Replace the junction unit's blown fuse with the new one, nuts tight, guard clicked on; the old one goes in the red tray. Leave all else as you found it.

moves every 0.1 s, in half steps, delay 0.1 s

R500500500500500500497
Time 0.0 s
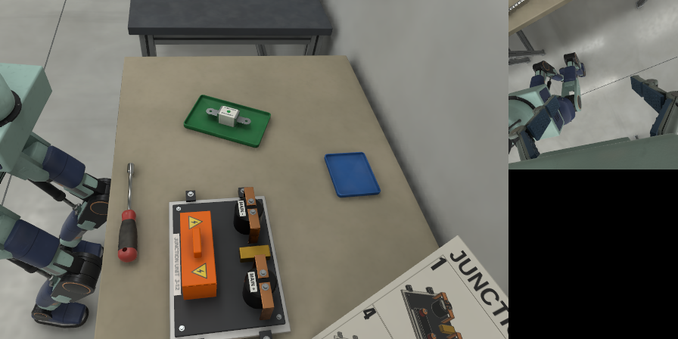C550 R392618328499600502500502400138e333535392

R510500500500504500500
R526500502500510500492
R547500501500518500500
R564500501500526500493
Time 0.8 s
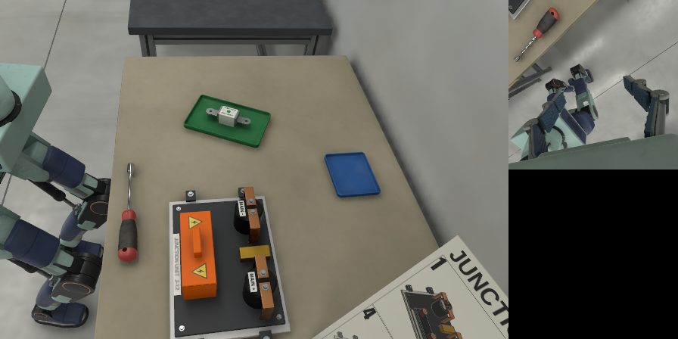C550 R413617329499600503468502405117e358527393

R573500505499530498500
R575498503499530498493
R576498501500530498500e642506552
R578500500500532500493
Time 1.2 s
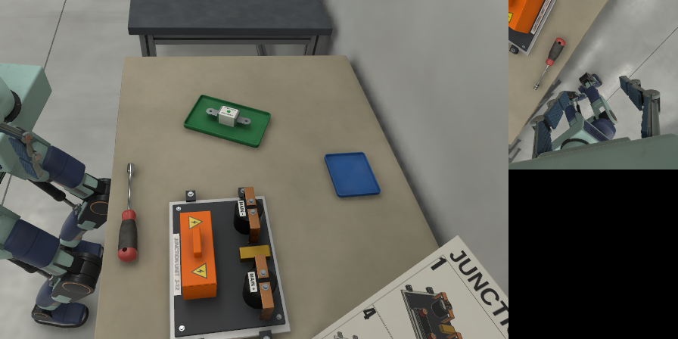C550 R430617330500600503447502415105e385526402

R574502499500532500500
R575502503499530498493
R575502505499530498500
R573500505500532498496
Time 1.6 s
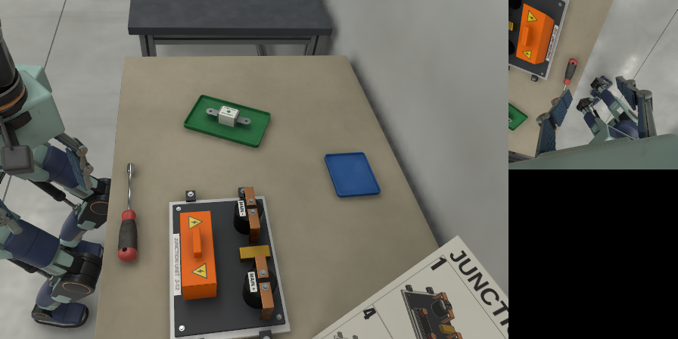C550 R446617330500600502428502430093e405531406

R565500503500528500500
R549500503500520500500
R531500501500512498500
hold
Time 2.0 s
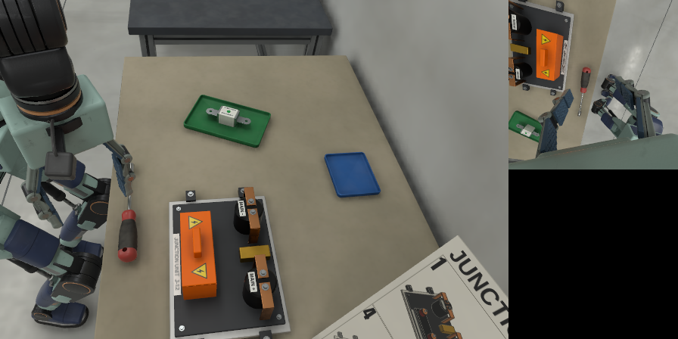C550 R457617331500600502418502442090e413535406

hold
hold
R502502500500500500495
R516504502500506500500e517510506
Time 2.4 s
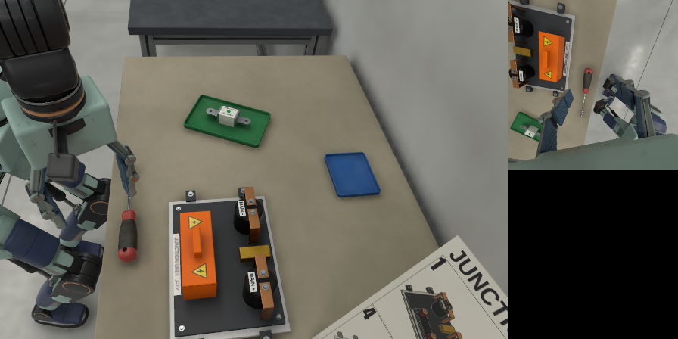C550 R458617331501600503418502443090e414535406

R533508502500514500486
R551512502500520500500
R563514503500526500486
R569518504500530500500
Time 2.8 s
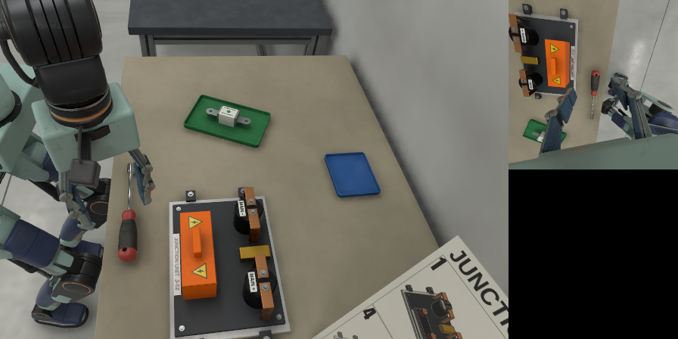C550 R468620331501600503410502456069e423541406

R571520504498530500486
R569518502498530500500
R567516502500528498491
R555514501500524498500e539536493
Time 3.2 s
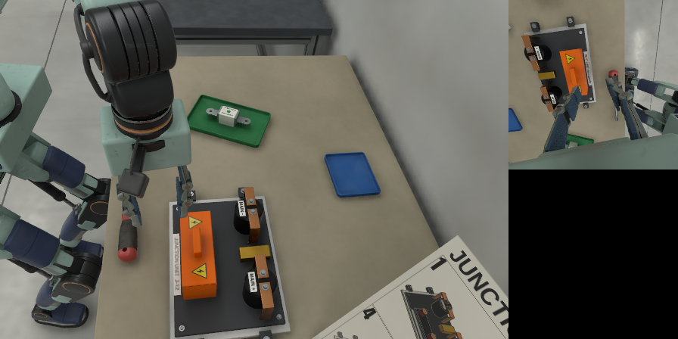C550 R483624332501600502403502477051e434550404

R541510501500516498500
R522504501500508498500
R506500499
hold
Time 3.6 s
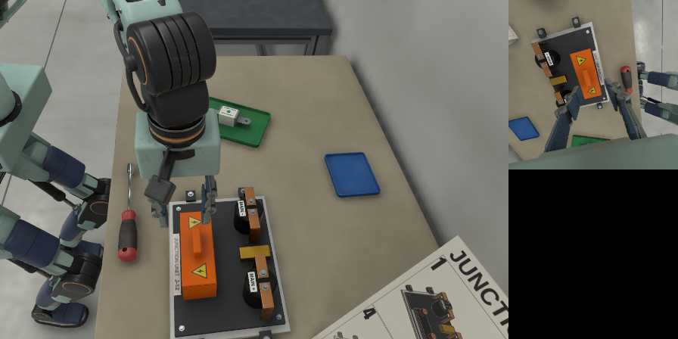C550 R489625332502600502401502485050e438553403

R500500500498500500500
hold
R500502500500500500497
R502512499
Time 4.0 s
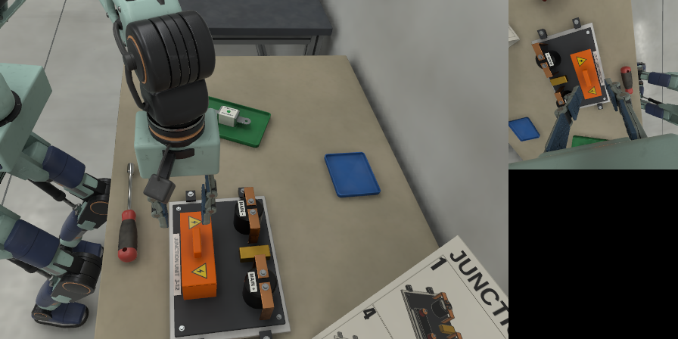C550 R489625332502600501401502485050e438553404

R504526499
R508542500500500500496
R513552499500500500491
R513558499
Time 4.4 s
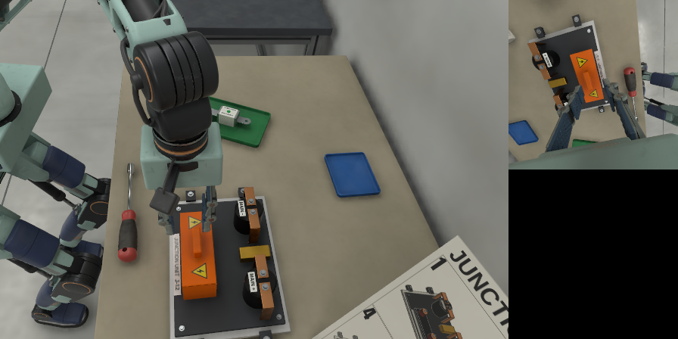C550 R490632332502600502401502485041e439555404

R513554499
R510544500
R508532500
R504516499
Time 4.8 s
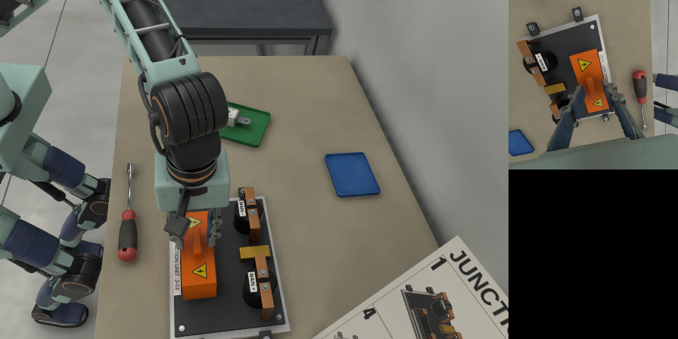C550 R493643331502600502401502485038e443559403

R500506500500502500497
R500500500
hold
hold
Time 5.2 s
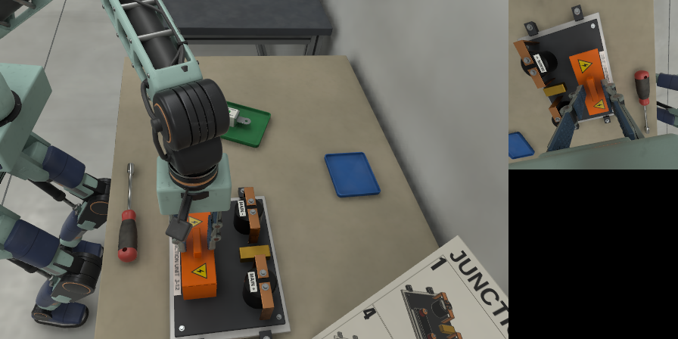C550 R493644331502600502401502486035e443560403

hold
R500500500500500500465
hold
hold
hold
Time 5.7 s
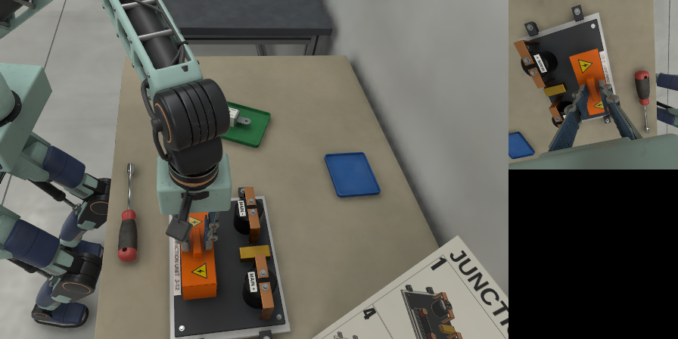C550 R493644331502600502401502486014e443560403

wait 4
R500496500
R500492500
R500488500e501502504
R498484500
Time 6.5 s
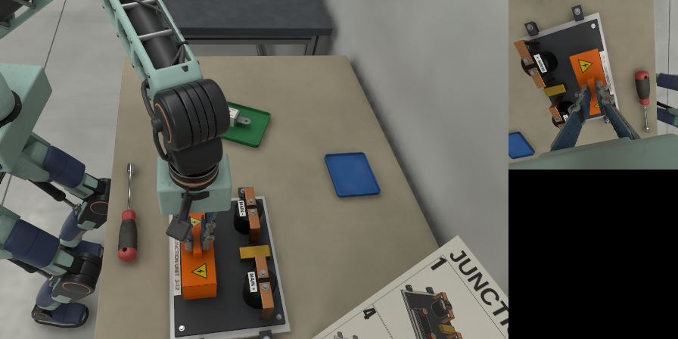C550 R493644331502600502401502486013e443560403

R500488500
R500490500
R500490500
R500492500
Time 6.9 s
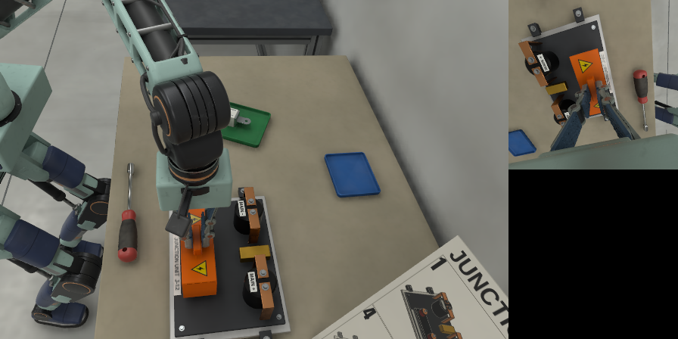C550 R493641331502600502401502486013e443560403

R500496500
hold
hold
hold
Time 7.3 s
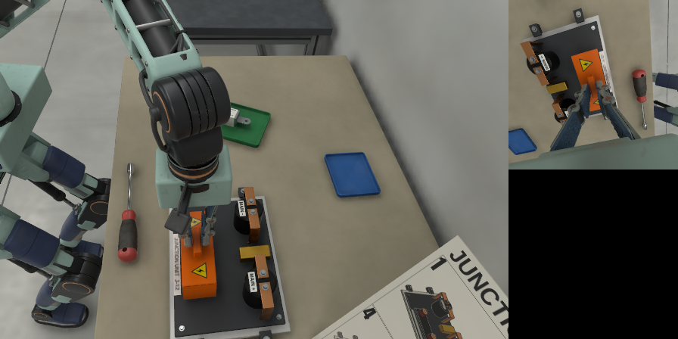C550 R493640331502600502401502486014e443559403

R500500500500500500514
R500500500500500500510
hold
hold
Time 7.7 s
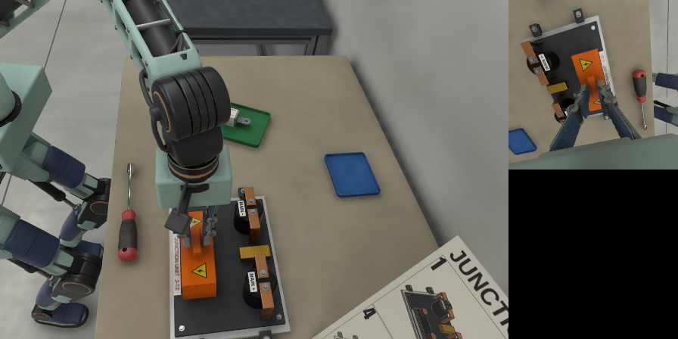C550 R493640331502600502401502486024e443559403

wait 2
R500508500
R500516500
R500520500
R498520500
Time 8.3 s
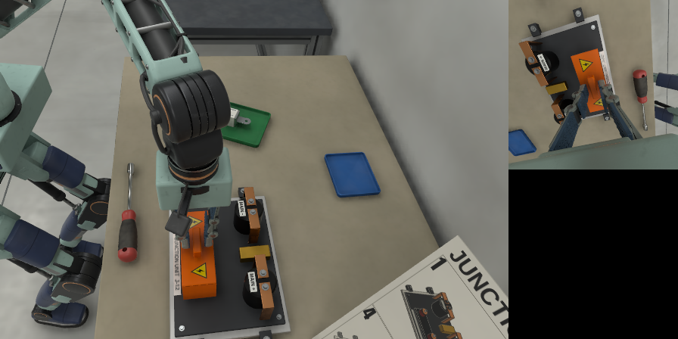C550 R493642331502600502401502486024e444560403

hold
R500504500
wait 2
R500500500500500500476
hold
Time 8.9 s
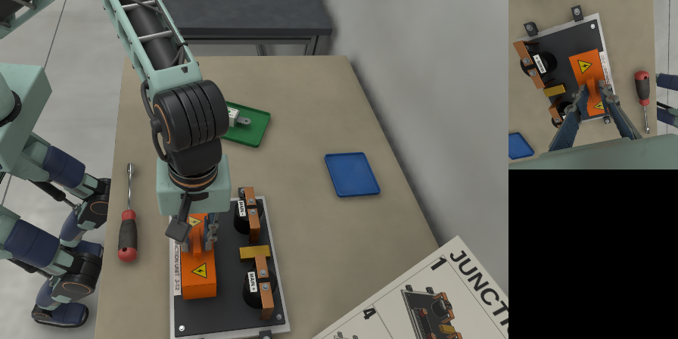C550 R493644331502600502401502486024e444561403

hold
hold
hold
hold
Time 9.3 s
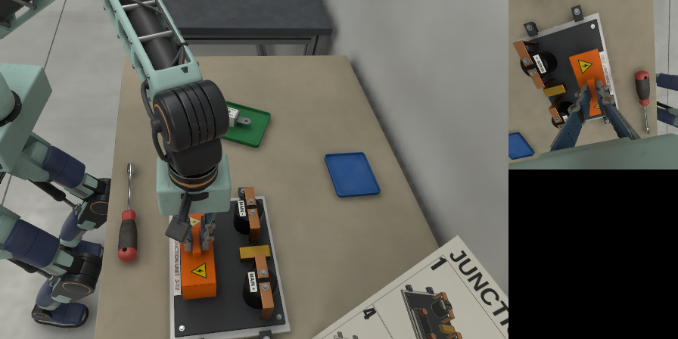C550 R493644331502600502401502486013e444561403

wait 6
R500498500
R500496500
R500494500
R500494500
hold
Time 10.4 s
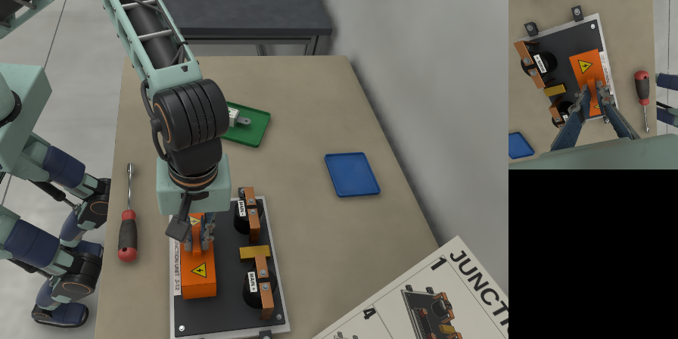C550 R493644331502600502401502486013e444560403

hold
hold
R500496500
R500492500
R500488500
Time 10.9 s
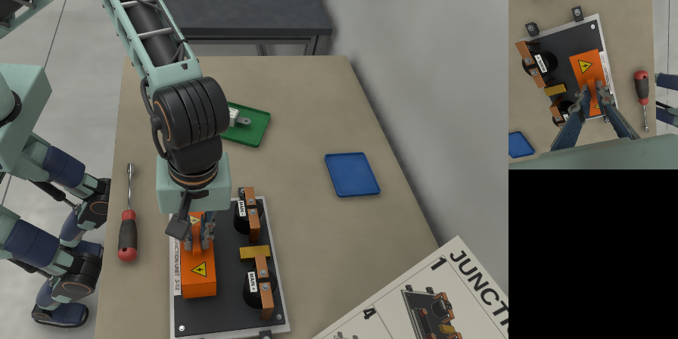C550 R493643331502600502401502486013e443560403

R500490500
R500494500
hold
hold
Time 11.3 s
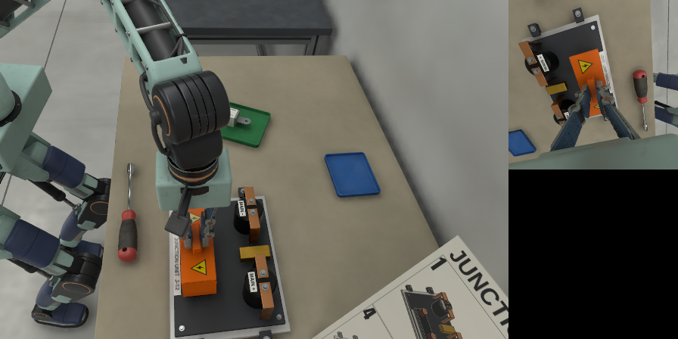C550 R493641331502600502401502486013e443560403

R500484500
R500468500
R500458502
R500460500
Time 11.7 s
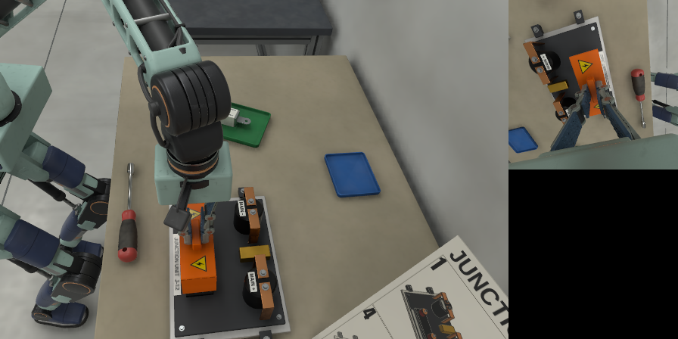C550 R493636331502600502401502486013e442558402

R498462500
R500464500
R506466508e497498503
R513470515
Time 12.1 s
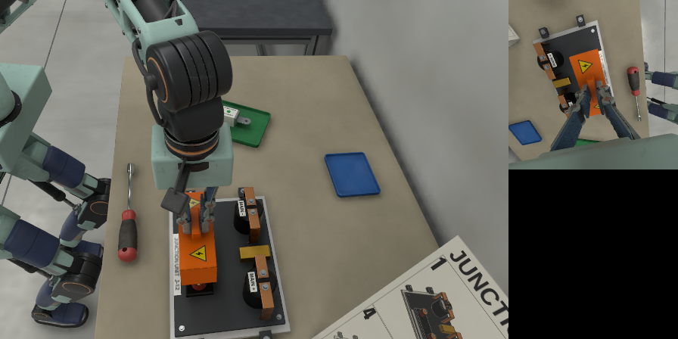C550 R493629331502600502401502486013e440556402

R525480533
R538486546
R550494559
R556500567
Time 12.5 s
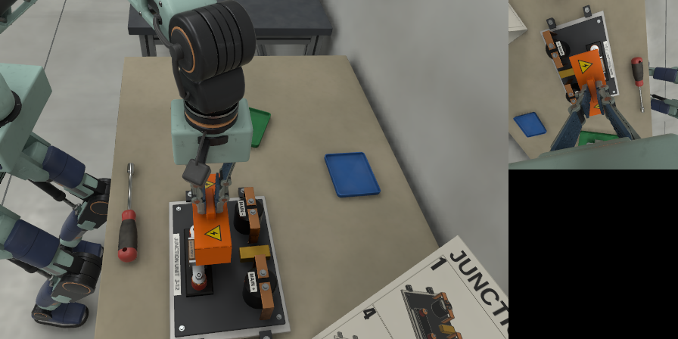C550 R501624341502600502401502486013e441557406

R557502571
R556502569
R554500568e515520522
R554500568e518524521
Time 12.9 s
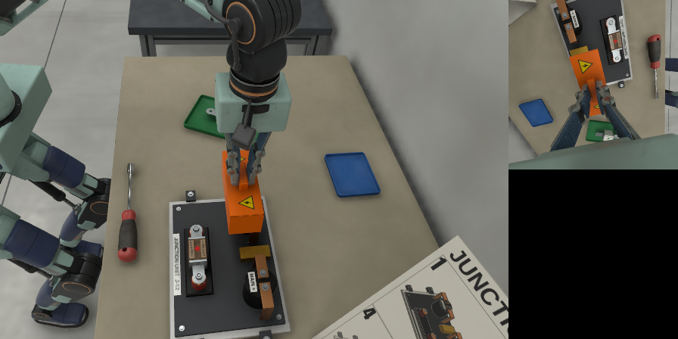C550 R512625354501600501401502486013e443560409

R557500571e517526514
R556500567
R556500567
R554500566
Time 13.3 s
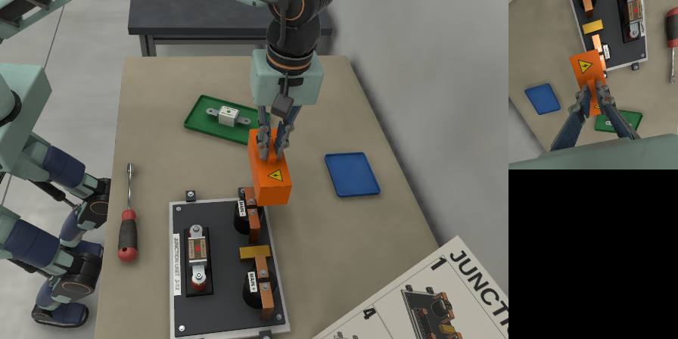C550 R524625370501600501401501486013e447566412

R549506561
R543514553
R529528536
R518542521
